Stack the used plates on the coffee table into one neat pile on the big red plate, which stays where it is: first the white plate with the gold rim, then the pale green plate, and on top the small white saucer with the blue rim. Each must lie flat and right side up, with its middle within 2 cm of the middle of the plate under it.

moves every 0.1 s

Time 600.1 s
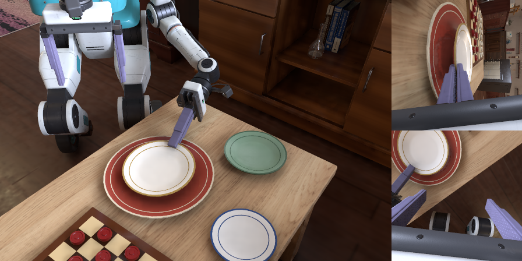C541 R438614427501600497401500488128e367540436 L491663423460542418484409461003e472618541

L499503498
L499504498
L500503499
L500502500
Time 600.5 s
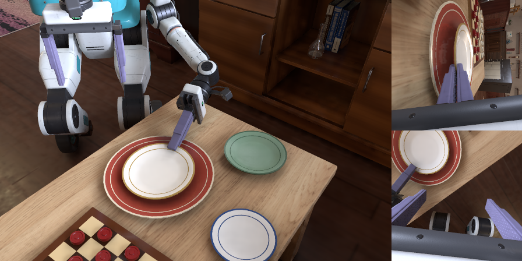C541 R438614427501600497401500488128e367540436 L490664422460542418484409462003e472618540

hold
hold
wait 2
L500500499500500500515
hold
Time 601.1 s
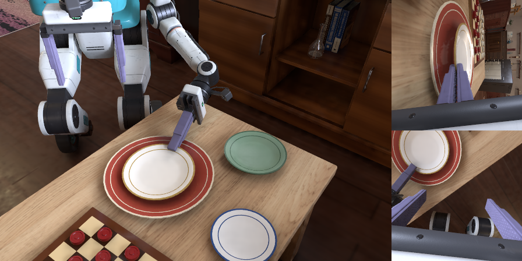C541 R438614427501600497401500488128e367540436 L490665422461542418484409461003e472618540

L500499500
hold
hold
hold
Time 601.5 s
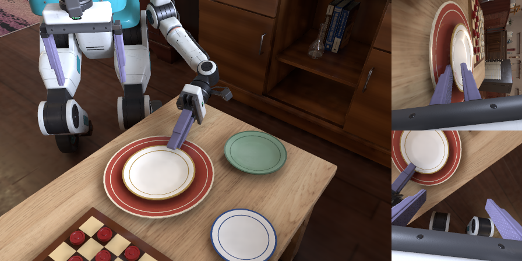C541 R438614427501600497401500488128e367540436 L490664422461542418484409461018e472618540

hold
hold
L501500503
L502500506
L504499509
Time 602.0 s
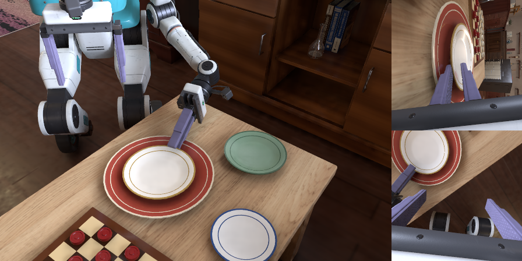C541 R438614427501600497401500488128e367540436 L491664424461542418484409462018e472618541

L506498511
L507496515
L506495517
L504496511
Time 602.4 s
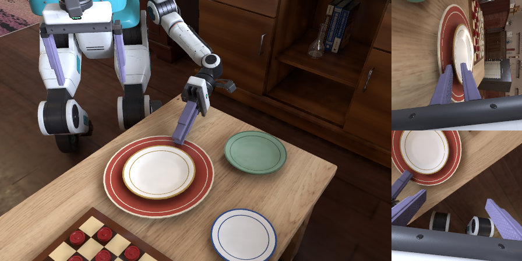C541 R438614427501600497401500488128e367540436 L494663430461542418484409461018e472617546

hold
hold
hold
L503497502
L506493505
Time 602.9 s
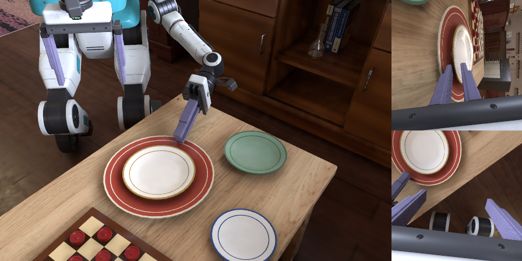C541 R438614427501600497401500488128e367540436 L495661431461542418484409461018e473616547

L510490507
L515488509
L523489510
L529491510499500500500
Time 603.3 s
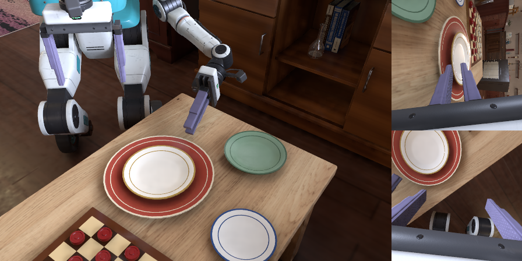C541 R438614427501600497401500488128e367540436 L503657435461542418484409462018e477615550

L534496511
L536500511499500501500
L536501509498500501500
L535501508
